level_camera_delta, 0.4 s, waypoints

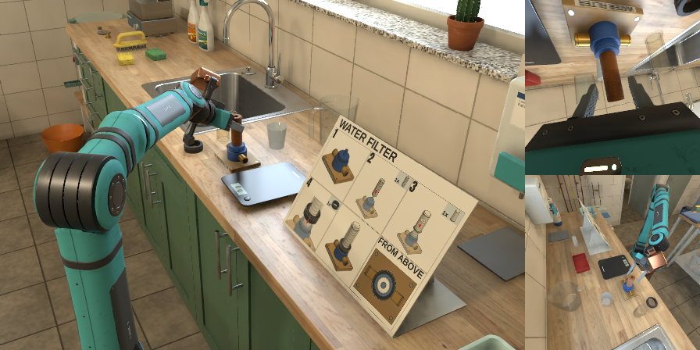R -87 647 1402, 50 58 65, -79 0 61, 54. Base. Camera 771, 0 50 87, 100 0 0

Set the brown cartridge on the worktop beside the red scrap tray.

R514504518500500500500 B500500500
